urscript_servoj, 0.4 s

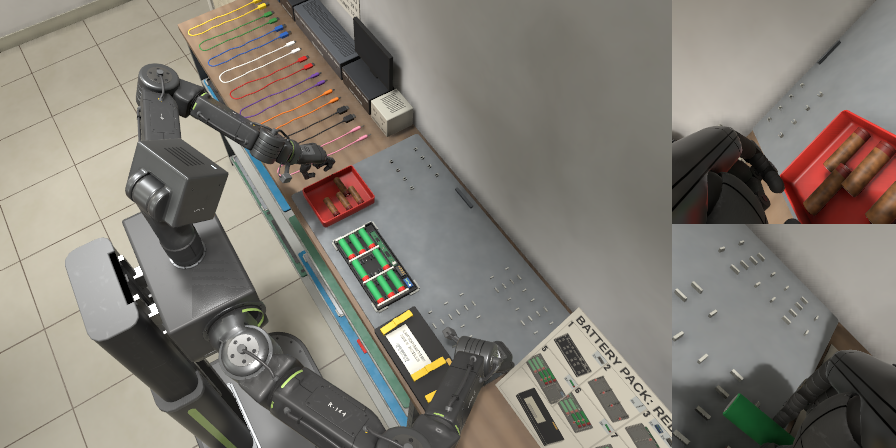R joints 97 69 -121 101 69 -44 40, 511 -360 62, -17 -1 -98, 98 4 -18, 6, tips 13 26 104, 13 52 105, 6 38 53, -8 35 48, -18 35 43. L joints 98 81 -123 136 29 -51 73, 430 271 101, 10 -1 -99, -99 10 -10, 13, tips 14 -21 90, 14 -57 92, 5 -36 62, -9 -34 55, -18 -32 50. Torso joints 710. Base. Camera 103 -617 1370, 19 49 -85, 88 -47 -7
servoj([1.6995, 1.2108, -2.1055, 1.7614, 1.2102, -0.7632, 0.6990]) # right
rq_move(236) # right
set_thumb([0.013, 0.026, 0.104]) # right
set_index([0.013, 0.052, 0.105]) # right
set_middle([0.006, 0.038, 0.053]) # right
set_ring([-0.008, 0.035, 0.048]) # right
set_little([-0.018, 0.035, 0.043]) # right
servoj([1.7176, 1.4186, -2.1469, 2.3728, 0.5096, -0.8905, 1.2805]) # left
rq_move(215) # left
set_thumb([0.014, -0.021, 0.090]) # left
set_index([0.014, -0.057, 0.092]) # left
set_middle([0.005, -0.036, 0.062]) # left
set_ring([-0.009, -0.034, 0.055]) # left
set_little([-0.018, -0.032, 0.050]) # left
set_torso([0.710])
set_base([0.000, 0.000, 0.0000])

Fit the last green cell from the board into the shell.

servoj([1.7265, 1.2114, -2.0793, 1.8600, 1.1643, -0.8304, 0.8083]) # right
rq_move(255) # right
set_thumb([0.014, 0.038, 0.101]) # right
set_index([0.015, 0.041, 0.102]) # right
set_ring([-0.008, 0.036, 0.047]) # right
servoj([1.7176, 1.4194, -2.1470, 2.3732, 0.5092, -0.8902, 1.2803]) # left
rq_move(216) # left
set_thumb([0.014, -0.022, 0.090]) # left
set_base([0.000, 0.000, -0.0001])
